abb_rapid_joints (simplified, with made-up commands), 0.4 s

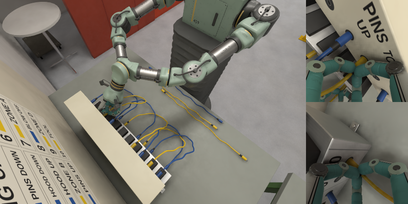R joints 70 28 -95 81 52 -66 -88, 678 -155 56, 64 0 -77, -77 0 -64, 2, tips 0 -4 128, 10 5 134, -10 5 134. L joints 76 -5 -73 52 60 -86 -97, 729 -51 191, 64 0 -77, 77 0 64, 2, tips 0 4 128, 10 -6 134, -10 -6 134. Torso joints 465. Base. Camera 762 331 839, -31 -36 -88, -71 70 -3
T_ROB_R: MoveAbsJ [70.5,27.6,-95.4,81.1,52.5,-65.5,-87.7], v10, fine, tool0;
T_ROB_R: g_MoveTo 1.7;
T_ROB_R: Set_thumb [0.0,-4.2,128.2];
T_ROB_R: Set_index [10.0,5.5,133.7];
T_ROB_R: Set_middle [-9.6,5.3,133.8];
T_ROB_L: MoveAbsJ [75.7,-4.8,-72.9,52.4,59.5,-85.9,-97.5], v10, fine, tool0;
T_ROB_L: g_MoveTo 2.0;
T_ROB_L: Set_thumb [0.0,3.6,128.0];
T_ROB_L: Set_index [10.3,-6.1,133.5];
T_ROB_L: Set_middle [-9.6,-6.0,133.6];
Set_torso [465.1];
Set_base [0.0,0.0,0.0];

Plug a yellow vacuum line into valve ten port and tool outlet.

T_ROB_R: MoveAbsJ [70.1,28.6,-95.3,83.7,51.3,-67.3,-85.5], v30, fine, tool0;
T_ROB_R: g_MoveTo 0.0;
T_ROB_R: Set_thumb [0.0,0.7,124.8];
T_ROB_R: Set_index [-9.0,-4.9,117.6];
T_ROB_R: Set_middle [10.3,-5.5,116.8];
T_ROB_L: MoveAbsJ [74.9,-3.1,-72.9,57.2,59.3,-88.5,-94.4], v50, fine, tool0;
T_ROB_L: g_MoveTo 0.0;
T_ROB_L: Set_thumb [0.0,-0.7,124.5];
T_ROB_L: Set_index [-8.7,4.4,118.2];
T_ROB_L: Set_middle [9.4,5.0,117.5];
Set_base [0.7,-0.1,0.0];
